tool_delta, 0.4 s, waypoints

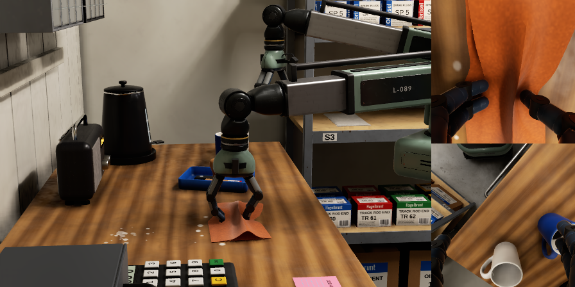R 167 302 1889, 0 100 0, -67 0 -74, 126, tips 0 -75 146, 12 74 147, -12 74 147. L 32 467 1351, -3 100 0, 100 3 3, 37, tips 0 29 145, 12 -26 146, -12 -25 146. Camera 1365, 0 22 97, 100 1 0

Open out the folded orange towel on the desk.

R500500500 L500500500501500500500t500501501i500500500m500501501
